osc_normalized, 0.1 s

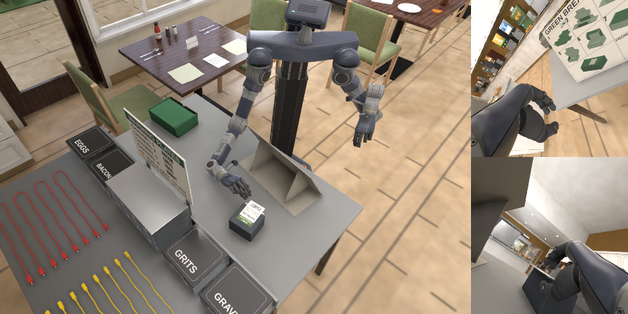R 607 -268 861, 69 57 -44, 34 28 90, 31, tips 15 24 124, 23 70 125, 7 70 125, -10 40 66, -22 39 60. L 397 255 1003, 16 11 -98, -87 49 -9, 21, tips 15 -29 124, 24 -64 126, 6 -65 125, -10 -40 66, -21 -39 60. Base. Camera 1418 -307 2035, -67 -1 -75, -1 100 0

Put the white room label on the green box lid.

[0.028, 0.015, -0.006, 0.000, 0.000, 0.000, 0.36, 0.000, 0.000, 0.000, 0.000, 0.000, 0.000, 0.000, 0.000, 0.000, 0.000, 0.000, 0.000, 0.000, 0.000, 0.000, 0.000, 0.000, 0.000, 0.000, 0.000, 0.000, 0.56, 0.000, 0.000, 0.000, 0.000, 0.000, 0.000, 0.000, 0.000, 0.000, 0.000, 0.000, 0.000, 0.000, 0.000, 0.000, 0.000, 0.000, 0.000]
